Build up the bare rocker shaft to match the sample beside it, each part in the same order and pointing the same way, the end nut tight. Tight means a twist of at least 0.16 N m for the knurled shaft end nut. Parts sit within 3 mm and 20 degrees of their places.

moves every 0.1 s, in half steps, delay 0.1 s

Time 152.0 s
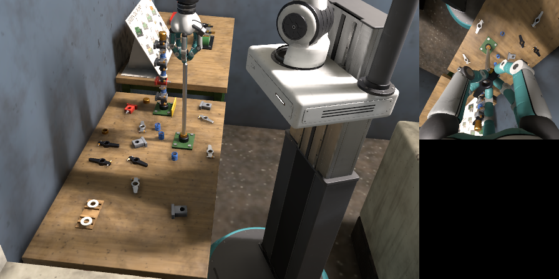C536 R485644555500600500407500536021t500485646i528491646m509512647r484521646l475491646e539506514

hold
hold
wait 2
R499500498
R501500497i492502497r504493497
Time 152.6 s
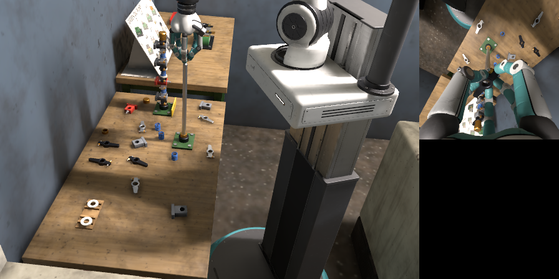C536 R485644555500600500407500536021t500485646i528491646m509512647r484521646l475491646e539506514

hold
hold
hold
R501506502500498500500t500505497i493503497r504494497l507503497
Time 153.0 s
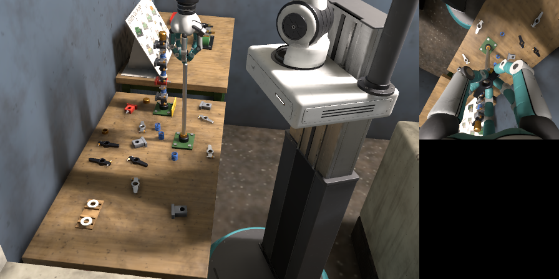C536 R485645554500600500407500536021t500485646i528491646m509512647r484521646l475491646e539506514

R501514502500496500500m497491495r503494497l506503497
R500518500t500505498i494502498m497492496l506503498
R502518499502498499500r503495498
R502518499t500505498
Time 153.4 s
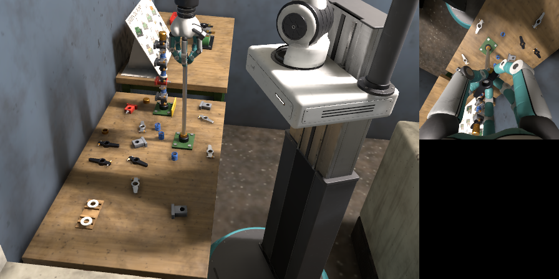C536 R485648555500600500406500534021t500484646i528490646m509512647r485521646l475491646e537507515

R502518499r502495498
R501524502
R503532501503500501500
R504536498515500499500
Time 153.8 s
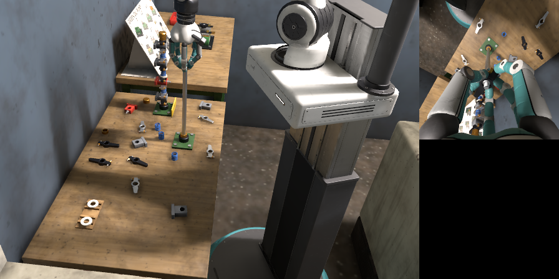C536 R485653555500600500406500534022t500485646i528490646m510512647r485521646l475492646e534508518

R504534496529500499500
R504530494530500501500i493503498m496493496l505501498
R503526496525500501500
R504526498524500499500
